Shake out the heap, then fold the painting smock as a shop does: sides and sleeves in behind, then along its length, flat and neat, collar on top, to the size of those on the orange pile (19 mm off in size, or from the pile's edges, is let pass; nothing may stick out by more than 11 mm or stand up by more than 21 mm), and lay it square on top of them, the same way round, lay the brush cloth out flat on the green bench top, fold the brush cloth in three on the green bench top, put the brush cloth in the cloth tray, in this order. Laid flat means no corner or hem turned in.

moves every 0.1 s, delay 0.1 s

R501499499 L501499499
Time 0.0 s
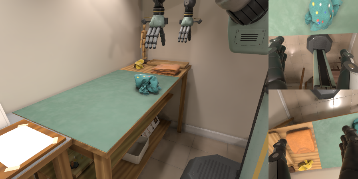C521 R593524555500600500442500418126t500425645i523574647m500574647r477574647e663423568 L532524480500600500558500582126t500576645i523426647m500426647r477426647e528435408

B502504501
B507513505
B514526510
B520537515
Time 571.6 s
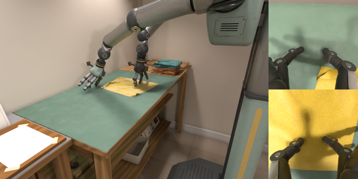C521 R505592519488599507549500587042t500469645i523603629m500529647r477602629e560474550 L431591507459590513548509588042t500531645i523398629m500471647r477397629e505494446

hold
hold
L507493497t500497500m500503500
Rm500502501 L512487497t500495500m500505500
L512484496m500505500
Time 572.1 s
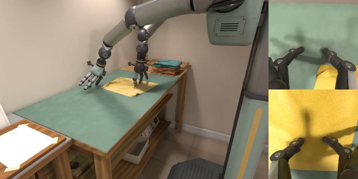C521 R505592519488599507549500587042t500469645i523603629m500529646r477602629e560474550 L432589507459590513548509587040t500530645i523398629m500472647r477397629e504492444

L513484496t500495500m500505500
L512484497m500505499
L512487497500501500500t500490497i500501502m500515495r500502502
L515493497499507499500t500498500i500499500m500501500r500500499
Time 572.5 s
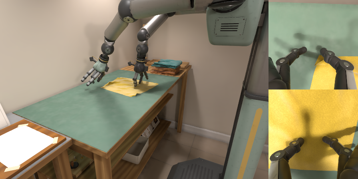C521 R505592519488599507549500587042t500469645i523603629m500529647r477602629e560474550 L437583506459590514548509587029t500525645i523398629m500478646r477398629e498484438

L516497497499513498500
L517500497500515498500
L517500498500515498500r500496496
L517501499500515498500r500496496
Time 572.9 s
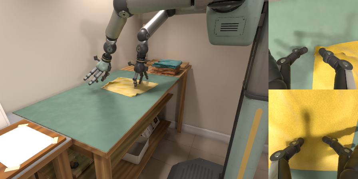C521 R505592519488599507549500587042t500469645i523603629m500529647r477602629e560474550 L444582505464591520563508577026t500523645i523397629m500479646r477401632e494480431

L516500499500514498500r500496496
L510503499500508499500t500501500
L504507500
L502509500
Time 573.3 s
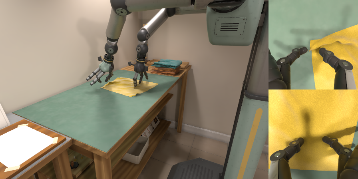C521 R505592519488599507549500587043t500469645i523603629m500529647r477602629e560474550 L449584505469592525575507566027t500523645i523397629m500479646r477401633e492478426

L501507500r500496496
L501508500
L501508499
Rm500501500 L501508499r500496496
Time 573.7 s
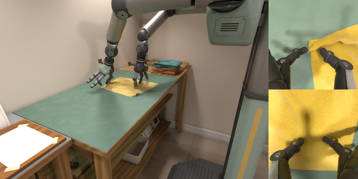C521 R505592519488599507549500587042t500469645i523603629m500529647r477602629e560474550 L449588506469592525575507566027t500524645i523397629m500479646r477402633e492481427

L501507500
hold
Lr500496496
Rm500501501 L501499499
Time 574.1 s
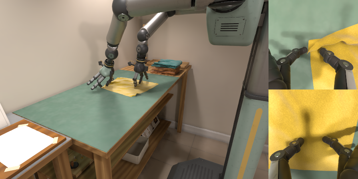C521 R505592519488599507549500587042t500469645i523603629m500529646r477602629e560474550 L449590506469592525575507566027t500524645i523397629m500479646r477402633e493483428

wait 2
Lr500496496
L501499500
L500500501
hold
L501499500r500496496
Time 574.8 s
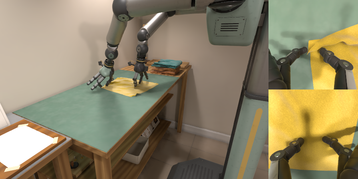C521 R505592519488599507549500587042t500469645i523603629m500529647r477602629e560474550 L449591506469592525575507566027t500524645i523397629m500479646r477402633e493483428

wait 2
Lt500497500m500503500r500495495
Lt500495500m500505500
hold
Rm500501500 Lt500495500m500505500
Lt500495500m500505500
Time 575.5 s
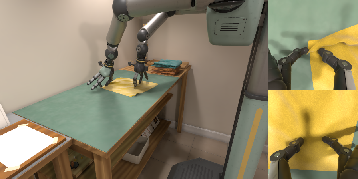C521 R505592519488599507549500587042t500469645i523603629m500529647r477602629e560474550 L449590506469592525575507566020t500520645i523397629m500482647r477402633e493483428

Lt500495500m500505500
Lt500495500m500505500
Lt500495500m500505500
Lt500495500m500505500
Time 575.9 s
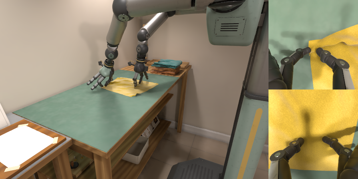C521 R505592519488599507549500587042t500469645i523603629m500529646r477602629e560474550 L449590506469592525575507566010t500515645i523397629m500488647r477402633e493483428

Lt500495500m500505500
Lt500495500m500505500
Lt500495500m500505500
Lt500495500m500505500
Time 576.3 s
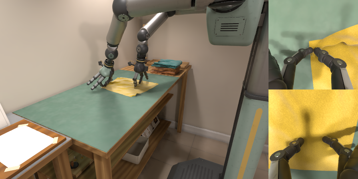C521 R505592519488599507549500587042t500469645i523603629m500529646r477602629e560474550 L449590506469592525575507566000t500510645i523397629m500493647r477402633e493483428

Lt500495500m500506500
Lt500495500
Rm500501501 Lt500498499m500504498
Lt500488494i500502502m500520489r500497497
Lt500477487i500505504m500535477r500499500
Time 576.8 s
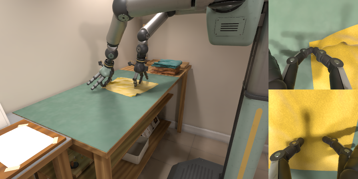C521 R505592519488599507549500587042t500469645i523603629m500529647r477602629e560474550 L449590506469592525575507566000t500507646i523397629m500495648r477402633e493483428

Lt500470480i500508507m500544464r500503502
Lr500505504
Li500506505r500506505
Li500507505m500544465r500507505
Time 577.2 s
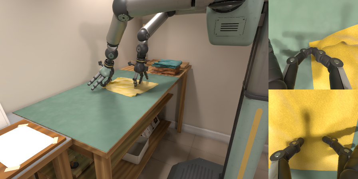C521 R505592519488599507549500587042t500469645i523603629m500529647r477602629e560474550 L449590506469592525575507566000t500504644i523404635m500496647r477405636e493483428

Lt500473482i500506504r500505503
Lr500503502
Rm500501500 Li500504503r500504502
Li500505503r500505503
Li500504502r500504502
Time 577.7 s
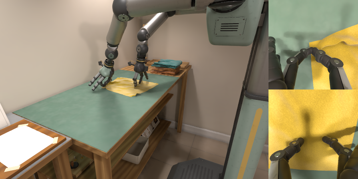C521 R505592519488599507549500587042t500469645i523603629m500529647r477602629e560474550 L449590506469592525575507566000t500504644i523411639m500496648r477411640e493483428

Li500501500r500504502
Li500502501
L499497500i500504502r500503502
L496494502r500503501
